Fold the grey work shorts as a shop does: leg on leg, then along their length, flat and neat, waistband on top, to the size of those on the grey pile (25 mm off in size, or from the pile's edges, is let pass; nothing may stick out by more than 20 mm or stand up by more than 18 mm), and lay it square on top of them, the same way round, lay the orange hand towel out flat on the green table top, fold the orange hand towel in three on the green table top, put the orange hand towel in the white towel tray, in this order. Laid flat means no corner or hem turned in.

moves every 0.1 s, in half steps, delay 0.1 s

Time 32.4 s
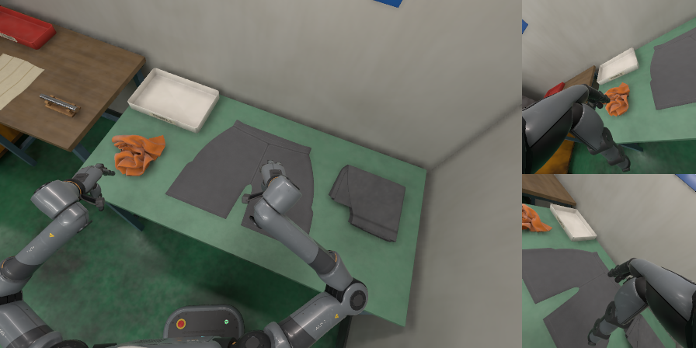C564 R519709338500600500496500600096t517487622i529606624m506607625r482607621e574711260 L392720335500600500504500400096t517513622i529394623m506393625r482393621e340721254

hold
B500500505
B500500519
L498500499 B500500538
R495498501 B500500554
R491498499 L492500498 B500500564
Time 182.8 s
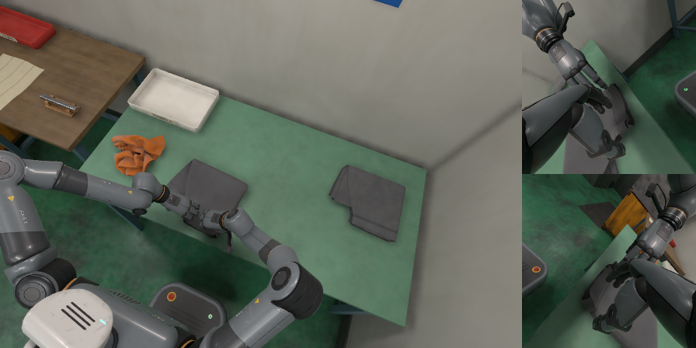C564 R476775321507600502406506533070t517504623i528590624m506590624r484590621e528662260 L442774335497600509406494533069t517496623i527410625m506410624r484410621e354668323

R500514504485500505500 L505512503485500505500
R500512504488500505500 L503512502488498505500
R499508502489500503500 L502510501490498506500
R499508502490500501500e497512512 L502508501491500504500
R499508502492500502500 L502508501491500504500
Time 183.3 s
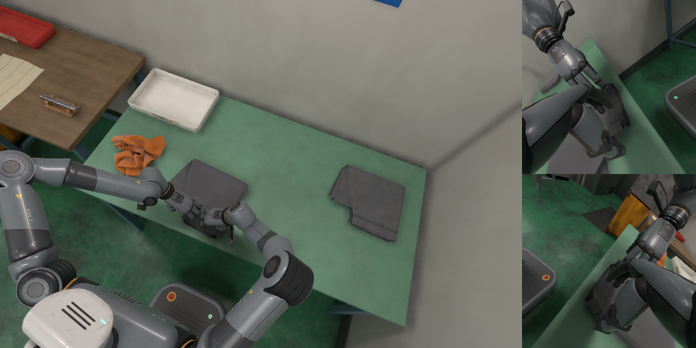C564 R476777321504600491405507532070t517504623i528590624m506590624r484590621e525665265 L443777335493600499406494533069t517496623i527410625m506410624r484410621e356674327

R501506503494500503500 L501506503
L502502501
hold
R499500497
hold
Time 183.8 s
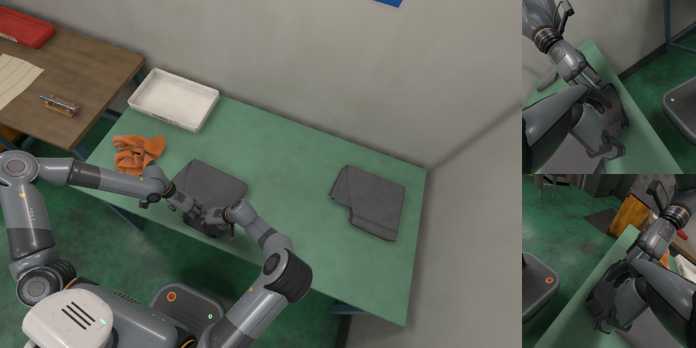C564 R476778321503599489405506532070t517504623i528590624m506590624r484590621e525666266 L443778335492600497406493533069t517496623i527410625m506410624r484410621e356675328

R500504500 L500504500
R500510500e509512501 L500510500
R499516497e513520501 L501516498
R499520497e512522503 L500522496
R499524497e511526504 L500524496
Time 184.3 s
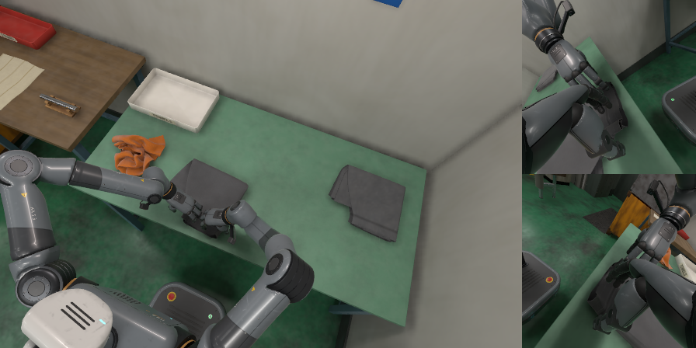C564 R476781321503599489405506532070t517504623i528590624m506590624r484590621e527670267 L443781335492600497406493533069t517496623i527410625m506410624r484410621e358677328

R498524499 L499524497
R498522499 L499524497
R499518497e508520502 L499520497
R501512498e510516499 L501512498
hold
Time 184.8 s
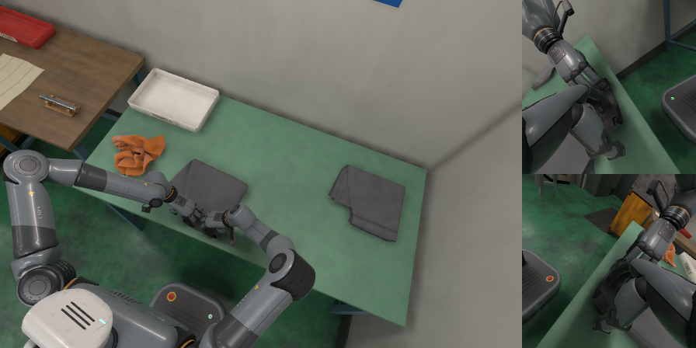C564 R476787320503599489405507532070t517504623i528590624m506590624r484590621e529675268 L443786334492600497406493533069t517496623i527410625m506410624r484410621e360679330

hold
R498500499 L498500499
hold
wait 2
R500502500 L500500500
L500502500
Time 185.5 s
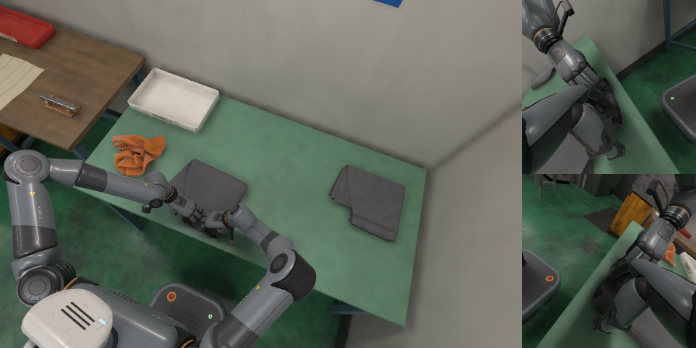C564 R476787320503599489405506532070t517504623i528590624m506590624r484590621e530676268 L443786334492600497406493533069t517496623i527410625m506410624r484410621e360679330

R500502500
L500502500
R501502498 L500502500
L500502500
R500502500 L500502500
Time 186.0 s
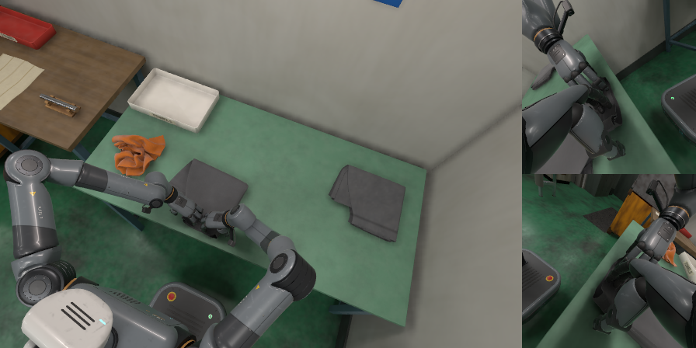C564 R476787320503599489405506532070t517504623i528590624m506590624r484590621e530676268 L443787334492600497406493533069t517496623i527410625m506410624r484410621e360679330

R500502500 L500502500
R500502500
hold
hold
L498500499
R504502498 L495502501
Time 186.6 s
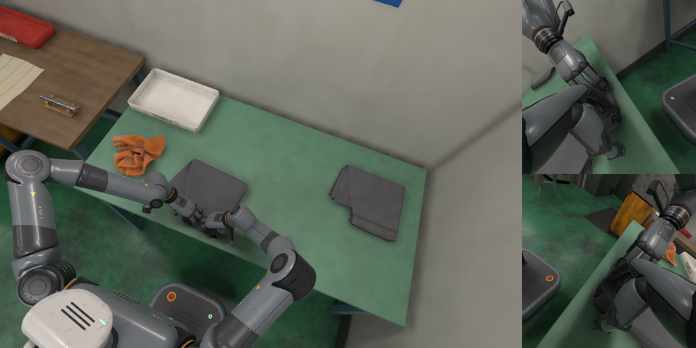C564 R476788320503599489405506532070t517504623i528590624m506590624r484590621e530676268 L443787334492600497406493533070t517496623i527410625m506410624r484410621e360679330

R507502495 L491502504
R509502496m500500501 L490502506m500500501
R509502496m500499501 L488502505
R512502495 L488500505
R512502495m500496500 L488502505m500503500
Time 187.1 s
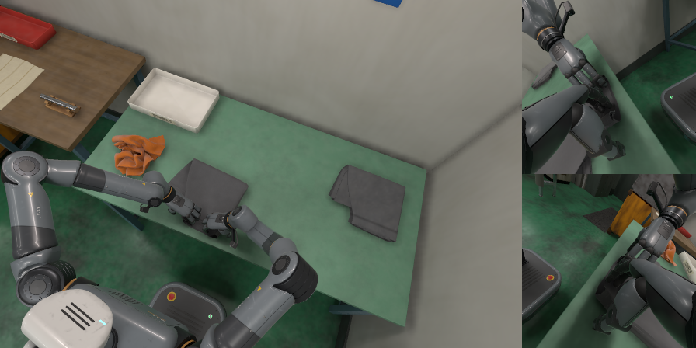C564 R478788319503599490405506532072t517503623i528590624m506593625r484590621e531676266 L441787335492600497406494533071t517497623i528410625m506408625r483409621e357680330

R510502494 L490502506
R510502494m500495500 L490502506m500504500
R511500497 L487500506
R511500497m500496500 L487500506m500504500
R509502496m500496500 L490502506
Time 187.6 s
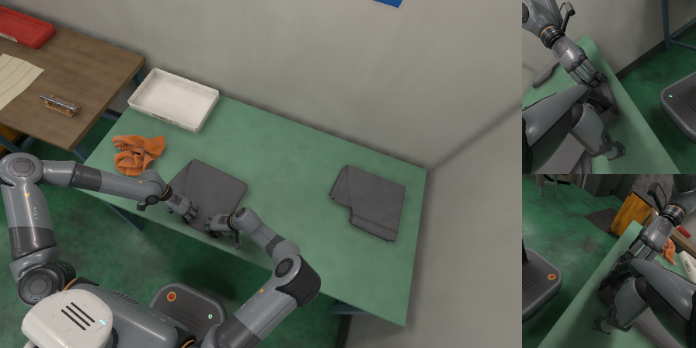C564 R481788318503599490405506532070t517503623i528590624m506590625r484590621e532676265 L438787336492600497406494533070t517497623i528410625m506410625r483409621e354681329

R509502496 L490502506m500503499
R509500496 L487500506
R511500497 L487500506
R511502497 L490502506i500501500
R512502495 L490502506
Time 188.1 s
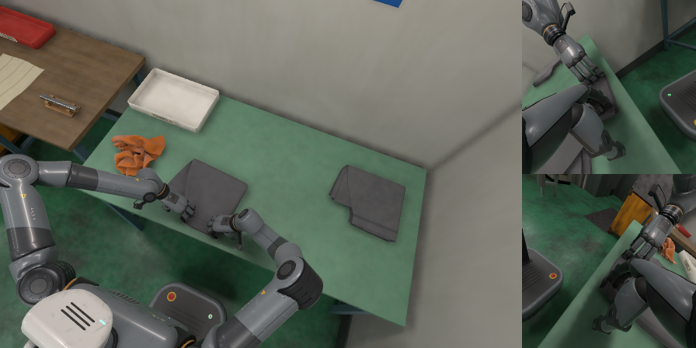C564 R483788317503599490405506532070t517503623i528590624m506589625r484590621e534676263 L435787338492600497406494533070t517497623i528410625m506410624r483409621e352682328

R510500494 L490500506
R509500496 L488500505r500501500
R509502496m500498499 L488500505i500501500
R509502496 L490502506m500501501r500502500
L493502505r500503500
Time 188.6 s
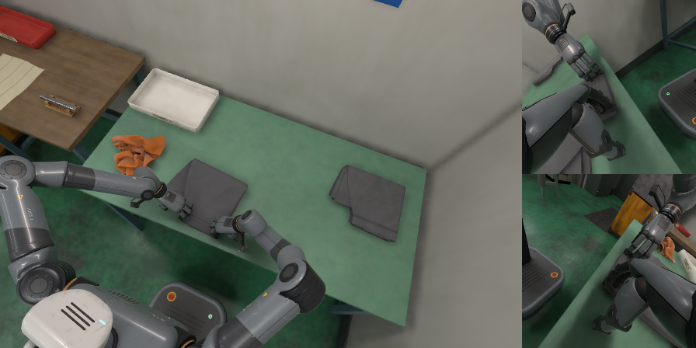C564 R486788316503599490405506532071t517503623i528590624m506591624r484590621e535676262 L432787339492600497406494533070t517497623i528410625m506410625r483408621e350682327

Rm500498500 L496502502499498502500
hold
L497502501r500504500
Lr500505500
R504502498 L494502503
R506502497m500496500 L490502506
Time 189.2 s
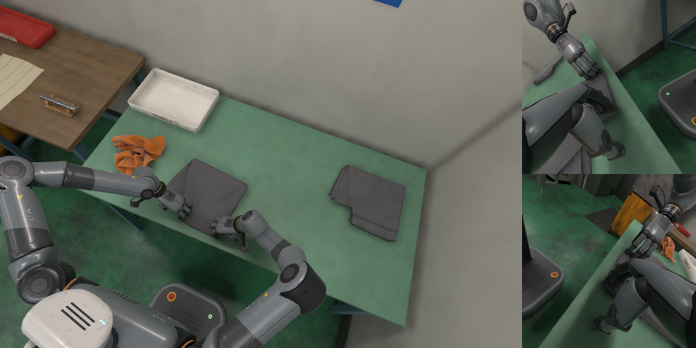C564 R486788316503599490405506532071t517503623i528590624m506592624r484590621e535676261 L432787339492600497406494533070t517497623i527410625m506409625r483408621e349682327

R509502496 L487504506m500503500r500505500
R509502496 L487504506r501506500
R509504496m500494500 L488502505
R509502496m500496501 L488502505
R508500498m500499501r500498500 L488502505m500502499r500504501
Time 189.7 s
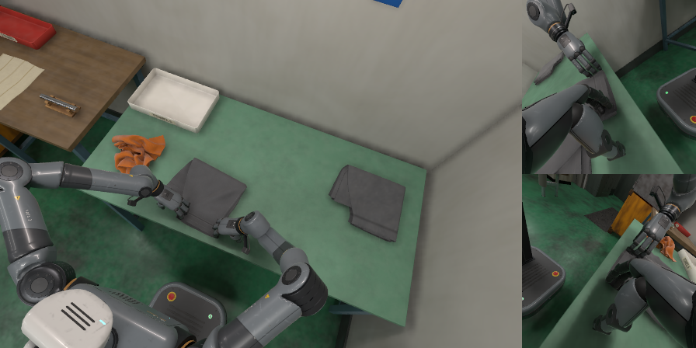C564 R489788314503599489405506532069t517503623i528590624m506587624r484590621e536676260 L429788341492600497406494533069t517497623i527411625m506411625r484413621e347683326

R505500499m500503500r500499500 L491502504r500498500
R503502499 L495502501r500497500
R503504499 Lr500497500
R500504500m500501500r500501500 Lr500498500
R500502500 L500502500
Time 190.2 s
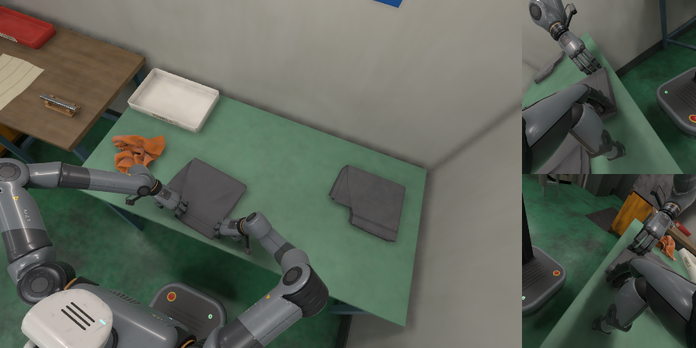C564 R490789314503599489405506532070t517503623i528590624m506590625r484590621e536676260 L428788341492600496406493532069t517497623i527411625m506411624r484410621e346683325

Lm500501501
hold
Li500499499
R500502500
R500500500 Li500499500m500500501
R500496500 L498500499
R500494500 L498496499
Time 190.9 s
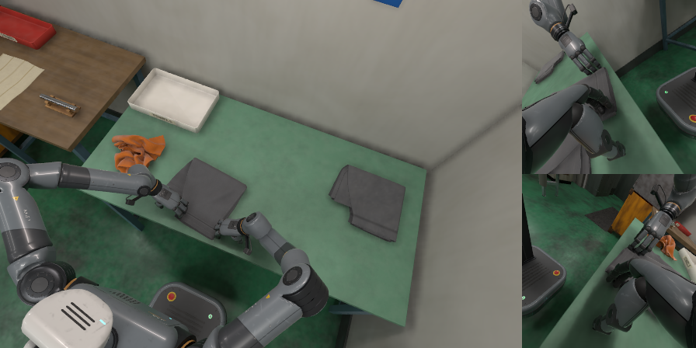C564 R490789314503599489405506532070t517503623i528590624m506590625r484590621e536676260 L428787341492600497406494532070t517497623i528410624m506410625r484410621e346683325

R498490499e508504491 L500492500
R498486499 L500488500
R500484500 L500482500m500500499
R500480500500502500500e504492489 L500478500
R500474500502508501500e514496476 L501474503501496498500
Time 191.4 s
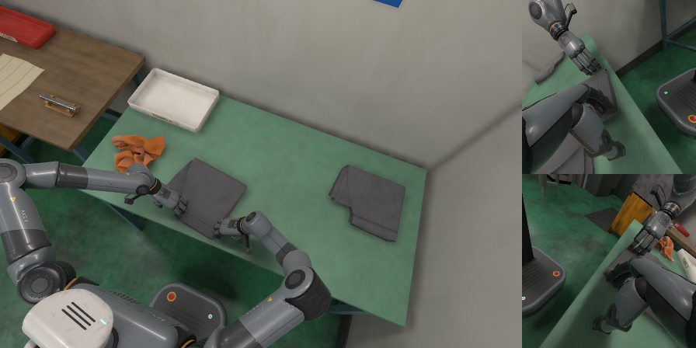C564 R489784314503599490406506533070t517503623i528590624m506590625r484590621e538675257 L428783341492600497405493532070t517497623i528410625m506410625r484410621e345682324

R501470503504514500500e515492470 L501472503502490497500
R502466508506520501500e515490467 L503468506502484497500
R505464515506524501500e516494465 L505466512502482497500
R507464520506526501500e514496469 L506466522503482495500
R507464527506526501500e511494474 L506468525503482495500
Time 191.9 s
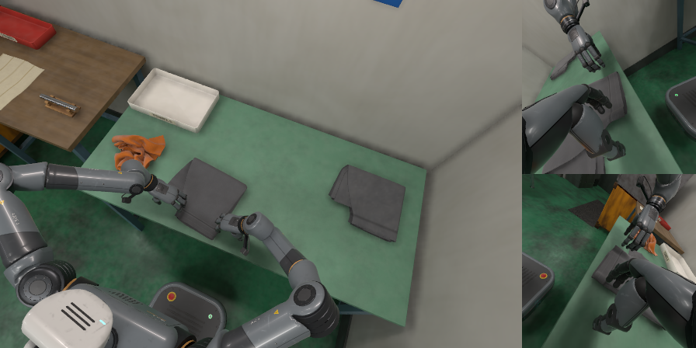C564 R490776317501600494414504550070t517503623i528590624m506590625r484590621e542673248 L429775344496600498402496519070t517497623i528410625m506410624r484410621e341678320

R507466527507522500500e507494481 L508470526503484495500
R505468526506518501500e505496484 L509472524502486497500
R505474524504516500500e503496490 L507476523502488497500
R507478520504514500500 L505482519501490498500
R504484516503510499500 L504486516503492499500
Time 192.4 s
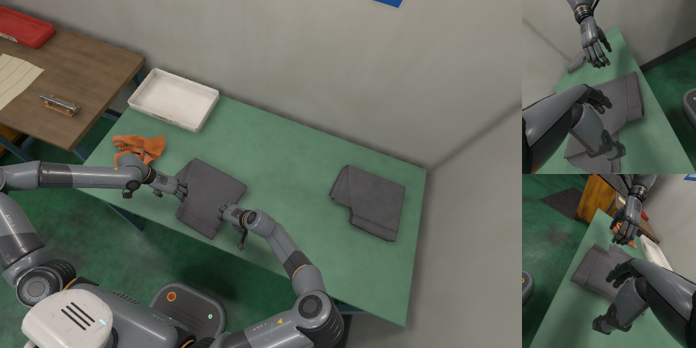C564 R492768325500600500424500565070t517503623i528590624m506590625r484590621e543672245 L431768351499600499400499506070t517497623i528410625m506410624r484410621e340675318

R502488513502508501500 L505488512503494499500
R500494507
hold
L500500500
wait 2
B500500496
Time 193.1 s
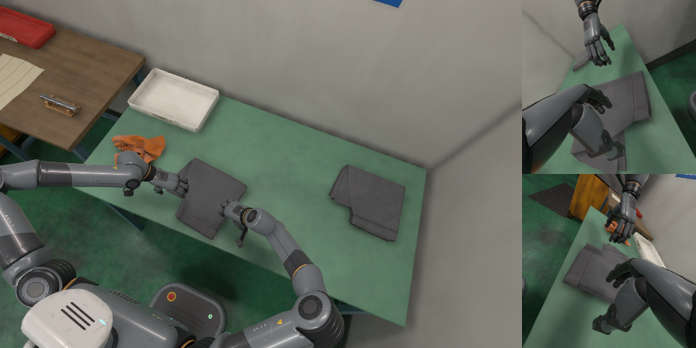C564 R493767326500600500426500567070t517503623i528590624m506590625r484590621e542671245 L432767352499600500400499504070t517497623i528410625m506410624r484410621e340675318

B500500488
B500500477
R504498498 L503500499 B500500467
B500500459
R503500499 B500500452
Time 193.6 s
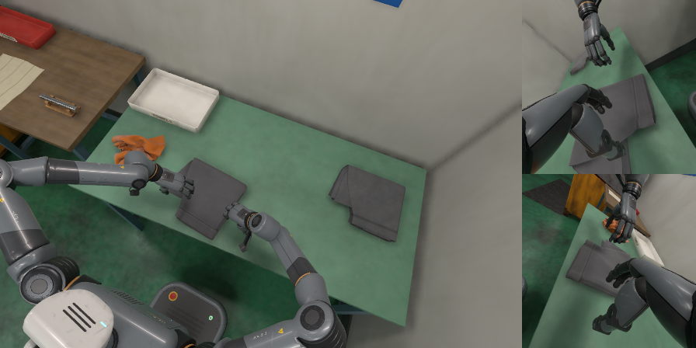C564 R500767321500600500431500572070t517503623i528590624m506590625r484590621e544671234 L441767351500600500401499511070t517497623i528410625m506410624r484410621e349675325

B500500446
R501500498 B500500439
L503498499 B500500433
B500500428
B500500424
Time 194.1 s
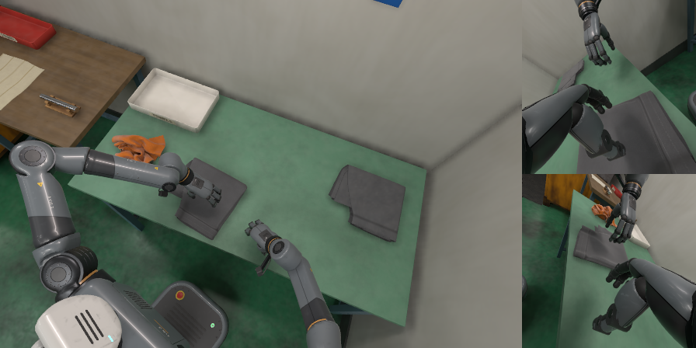C564 R520767301500600500449500586070t517503623i528590624m506590625r484590621e543671205 L470767344500600500405499533070t517497623i528410625m506410624r484410621e375675339

B500500421
B500500418
B500500416
B500500416
B500500417
